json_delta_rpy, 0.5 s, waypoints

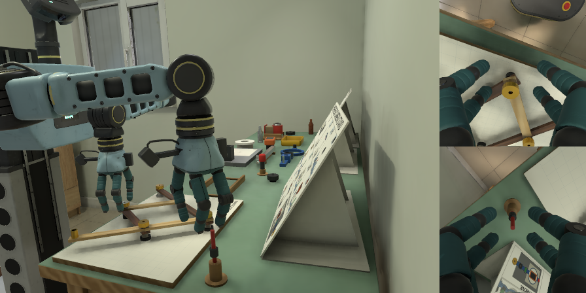R 600 -373 114, 0 0 -100, -70 71 0, 35, tips 19 -26 131, 19 26 131, -19 26 131, -19 -27 131. L 315 -156 45, 0 0 -100, -18 98 0, 54, tips 18 36 131, 19 -35 131, -19 -35 131, -19 35 131. Base. Camera 743 -838 326, -22 96 -20, 98 21 -5

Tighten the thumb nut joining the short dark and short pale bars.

{"right": {"position": {"x": 0.0, "y": 0.0, "z": -0.1}, "rotation": {"roll": -0.1, "pitch": 0.0, "yaw": 0.0}, "index": {"index_x": 0.0, "index_y": 0.0, "index_z": -0.1}, "middle": {"middle_x": 0.0, "middle_y": 0.1, "middle_z": -0.1}, "ring": {"ring_x": 0.0, "ring_y": 0.0, "ring_z": -0.1}}, "left": {"position": {"x": 0.4, "y": 1.3, "z": 1.1}, "rotation": {"roll": -0.5, "pitch": 0.0, "yaw": 60.7}, "grip": 0.52, "thumb": {"thumb_x": 0.0, "thumb_y": 1.2, "thumb_z": -0.1}, "index": {"index_x": 0.0, "index_y": -1.6, "index_z": -0.1}, "middle": {"middle_x": 0.0, "middle_y": -2.1, "middle_z": -0.1}, "ring": {"ring_x": 0.0, "ring_y": 2.1, "ring_z": -0.1}}}
